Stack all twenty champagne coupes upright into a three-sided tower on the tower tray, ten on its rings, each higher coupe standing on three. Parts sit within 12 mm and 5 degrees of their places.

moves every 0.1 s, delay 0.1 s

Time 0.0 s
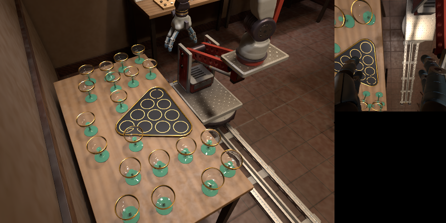C548 R515656509500600500588500547126t518426647i518574647m482574647r482426647e593543525

hold
B503500500
B511500500
B521500500
B532500500
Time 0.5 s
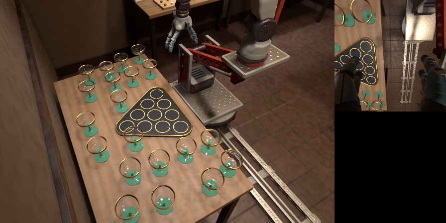C548 R517656505500600500588500547126t518426647i518574647m482574647r482426647e595543521

B542500500
B551499500
B558499500
B563500499
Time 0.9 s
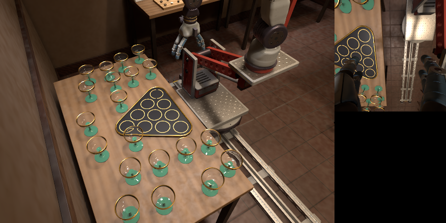C548 R525656489500600500588500547126t518426647i518574647m482574647r482426647e602543508

B566500499
B568500500
B568500500
B566499500
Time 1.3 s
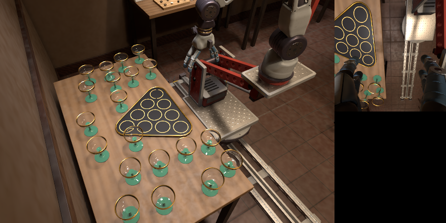C548 R540656461500600500588500547126t518426647i518574647m482574647r482426647e618543477

B562499499
B557500500
B551500500
B543500500
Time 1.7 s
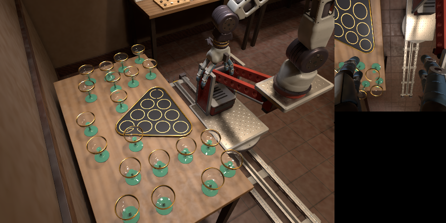C548 R550656441500600500588500547126t518426647i518574647m482574647r482426647e627543460

B533500500
B523500500
B512500500
B504500497
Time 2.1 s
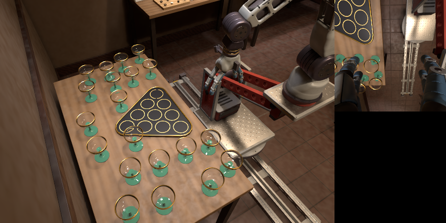C548 R556656430500600500588500547126t518426647i518574647m482574647r482426647e634543446

B499500490
B499500480
B500500470
B501500459
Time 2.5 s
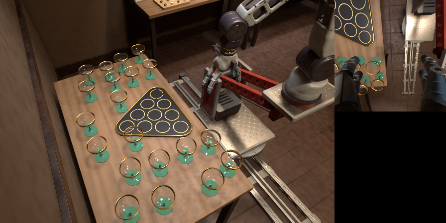C548 R552656433500600500591500542126t518426647i518574647m482574647r482426647e631543445

B501500450
B501500442
B500500435
B500500428
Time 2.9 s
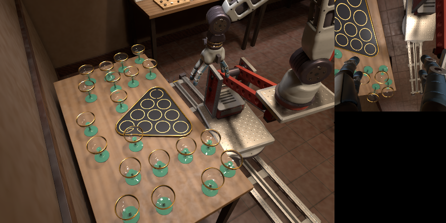C548 R539656446500600500596500527126t518426647i518574647m482574647r482426647e619543445

B500500424
B500500421
B500500419
B500500419
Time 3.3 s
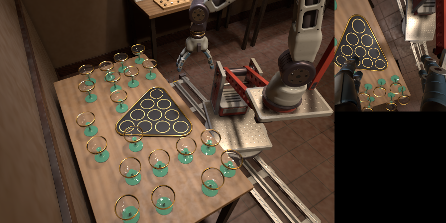C548 R527656465500600500600500507126t518426647i518574647m482574647r482426647e607543447

B500500420
B500500423
B500500426
B500500432
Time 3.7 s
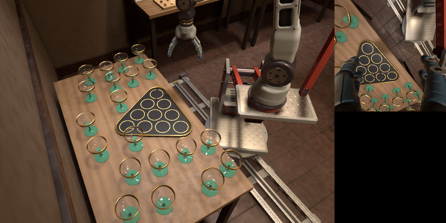C548 R518656489500600500599500483126t518426647i518574647m482574647r482426647e591543453

B500500439
B500500447
B500500455
B500500464
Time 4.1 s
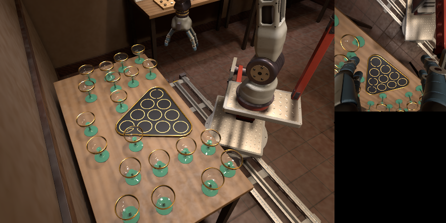C548 R515656510500600500594500465126t518426647i518574647m482574647r482426647e579543462

B500500475
B500500486
hold
hold
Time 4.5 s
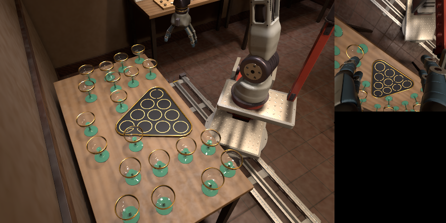C548 R515656515500600500592500460126t518426647i518574647m482574647r482426647e576543464

hold
hold
R494502496500497500500
R486504491500493500500t500502500i500499500m500499500r500501500
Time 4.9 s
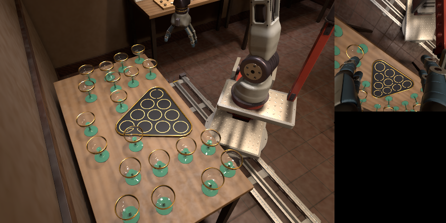C548 R514656515500600500592500462126t518426647i518574647m482574647r482426647e576543464

R478506485500489500500t500504501i500495502m500495502r500505502
R472507482500486500500t500501500i500499500m500499500r500501500
R468509479500483500500t500502501i500497501m500497501r500503501
R466511478500482500500t500507502i500489503m500489503r500511503
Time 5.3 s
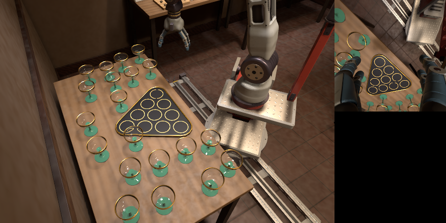C548 R503660507501600500598500481126t518429647i518571648m482571648r482429648e569545465

R465510477500482501500t500502499i500499499m500499499r500501499
R464510477499482501500t500502500i500496501m500496501r500503501
R464510477499482500500t500511502i500483503m500483503r500517503
R465510477500482500500t500500499i500502498m500502498r500498498
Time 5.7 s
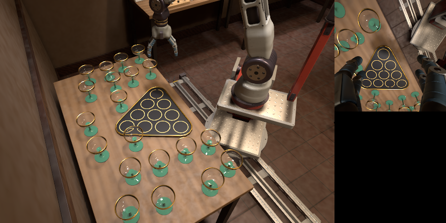C548 R489663499500600500600500504116t518433648i518565649m482565649r482434649e561547465

R465510477500482501500t500500499i500502499m500502499r500498499
R465510477500482501500t500504500i500496500m500496500r500504500
R465510477499482501500t500499499i500503498m500503498r500497498
R465510477499482500500t500503499i500499499m500499499r500501499
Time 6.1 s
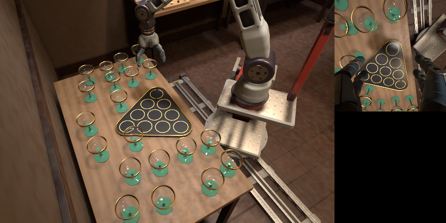C548 R474668489500600500595500531104t518439648i518559649m482559649r482441649e550552464

R465510477500483500500t500497498i500505497m500505497r500495497
R465511477500483501500t500499499
R466510478500482501500i500502499m500502499r500499499
R465510478500482501500t500501500i500499500m500499500
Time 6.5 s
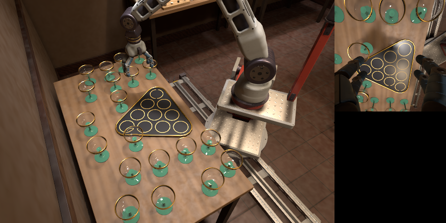C548 R457673478500600500582500557110t518437646i518563647m482563647r482437647e535559461

R465510477500482501500r500502500
R464511477499482500500t500502500
R465514478499483500500t500503501i500497501m500497501r500503501
R468519480500484501500t500507502i500490502m500490502r500510502
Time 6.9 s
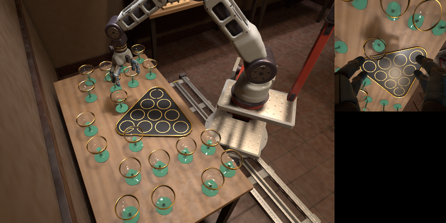C548 R442678468501600500564500577106t518439647i518562647m482562647r482439647e523568457

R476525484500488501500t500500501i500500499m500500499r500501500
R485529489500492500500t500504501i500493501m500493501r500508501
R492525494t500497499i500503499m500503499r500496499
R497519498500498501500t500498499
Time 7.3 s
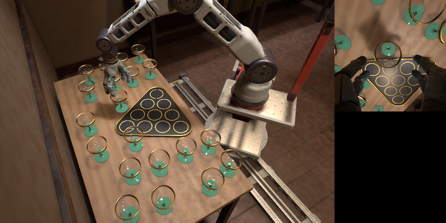C548 R435689463501600500553499585097t518443648i518556648m482556648r482445648e515577455

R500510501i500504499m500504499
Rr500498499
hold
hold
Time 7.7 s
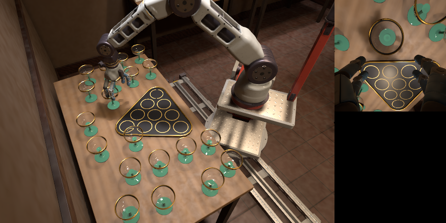C548 R435691463500600500552500585103t518440647i518559647m482559647r482440647e514578456

hold
R493500503
R485501506
R478503510
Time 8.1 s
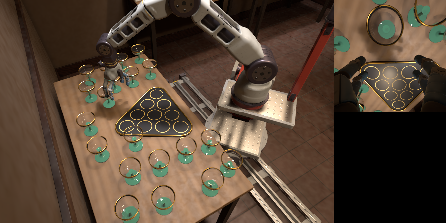C548 R433691464500600500552500585103t518440647i518560647m482560647r482440646e514578456

R474503512
R475505512
R478506510
R485509507
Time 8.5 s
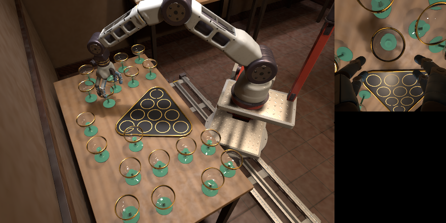C548 R421693469500600500552500585103t518440647i518560647m482560647r482440646e506589459

R493510503
R498507501
hold
hold
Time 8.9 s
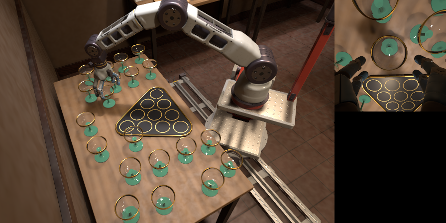C548 R419696470500600500552500585103t518440647i518560647m482560647r482440646e504592459

hold
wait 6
R499500500500503500500
R498500501500506500500
R497500502500509500500
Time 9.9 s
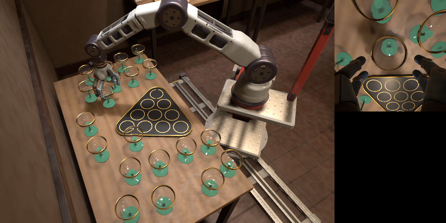C548 R419696470500600500554500584103t518440647i518560647m482560647r482440646e504592459

R496500503500511500500
R494501503500514500500
R494501503500515500500
R494500503500515500500
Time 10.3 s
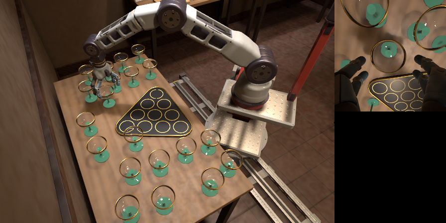C548 R417696471500600500569500572103t518440647i518560647m482560647r482440646e503595460

R494499503500514500500
R495500502500512500500
R496500502500510500500
R498500501500506500500
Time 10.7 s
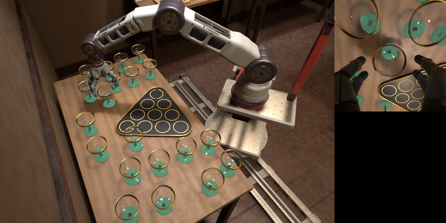C548 R415696472500600500581500559103t518440647i518560647m482560647r482440646e502597461

hold
R500500500
hold
R500501500
R500508500
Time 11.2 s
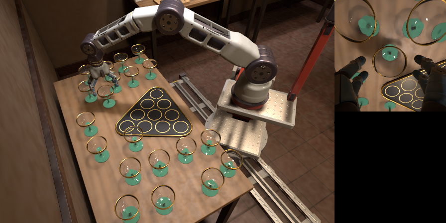C548 R415696473500600500584500555103t518440647i518560647m482560647r482440646e501598461

R500515500
R500517500
R501514500
R501509500
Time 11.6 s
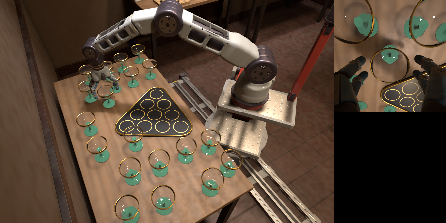C548 R415702473500600500584500555103t518440647i518560647m482560647r482440646e500600461

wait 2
Rt500503500i500499500m500499500r500502500
Rt500506500i500495500m500495500r500506500
Rt500509500i500492500m500492500r500509500
Rt500510500i500490500m500490500r500510500
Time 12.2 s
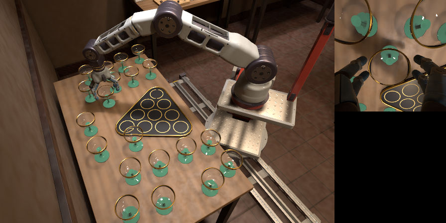C548 R415703473500600500584500555093t518446647i518555647m482555647r482445646e500601461

Ri500489500m500489500r500511500
Rt500505500i500495500m500495500r500506500
Rt500504500i500495500m500495500r500504500
Rt500495500r500505500
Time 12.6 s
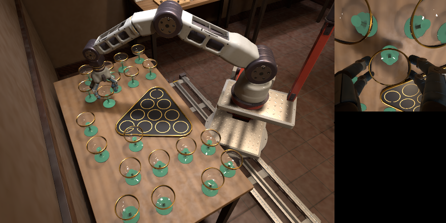C548 R415703473500600500584500555076t518454647i518546647m482546647r482454646e500601461

Rt500498500i500491500m500491500r500510500
Rt500503500i500487499m500487499r500514499
Rt500505500m500489499
hold
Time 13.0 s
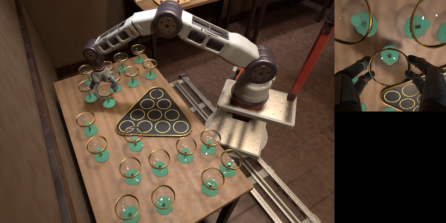C548 R415703473500600500584500555073t518453647i518543647m482542647r482455647e500601461

Ri500491499
Rt500501500i500492500m500493500r500512500
Rt500499500i500493500m500494500r500511500
Ri500494500m500495500r500510500
hold
Rt500502500i500491499m500492499r500513499
Rt500503500i500490499m500491499r500514499
R499499500
R499495500
R500491500
R500488500
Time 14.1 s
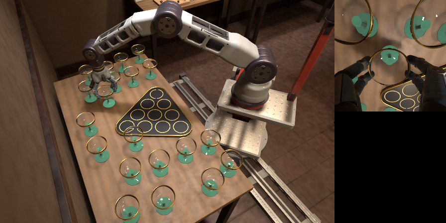C548 R415702473500600500584500555073t518453647i518542647m482541647r482455647e500600461

R500487500
R500487500
R500488500
R500493500
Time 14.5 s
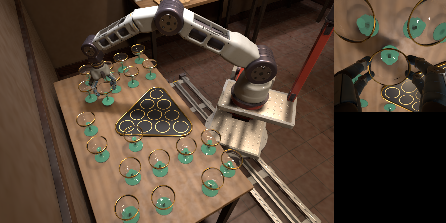C548 R415697473500600500584500555073t518453647i518542647m482541647r482455647e501598461

R500497500
hold
hold
R506499491500497500500
R513499482500495500500
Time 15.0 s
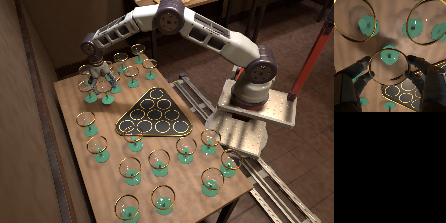C548 R415695472500600500583500555073t518453647i518542647m482541647r482455647e502596460

R520498472500492500500
R523498467500490500500
R525497462500489500500
R526497462500489500500
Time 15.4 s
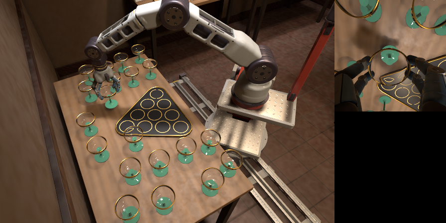C548 R422695462500600500577500564073t518453647i518542647m482541647r482455647e506589455

R527497462500488500500
R527498462500489499500
R526498462499489499500
R525499463499489500500
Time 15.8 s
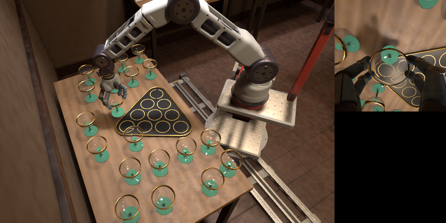C548 R435694444500600500564500577073t518453647i518542647m482541647r482455647e514578445

R522502468500490500500
R518507473500492499500
R511512484
R505513493
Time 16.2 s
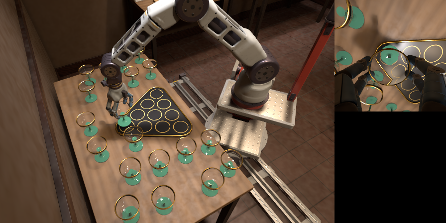C548 R444696431500600500553500585073t518453647i518542647m482541647r482455647e517575439

R501509498
hold
hold
hold
